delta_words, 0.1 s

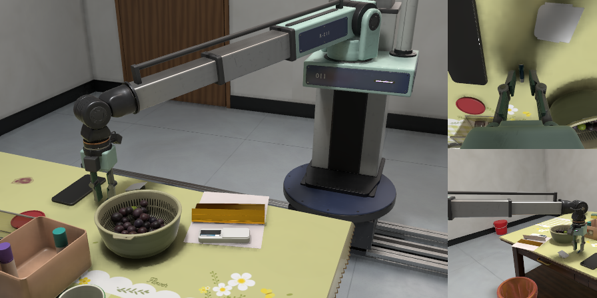R -318 609 1053, 0 100 0, 97 -1 -23, 26. Camera 637, -1 42 91, 100 2 0

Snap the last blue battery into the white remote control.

R left 1 down 11 away 1 tipaway 0
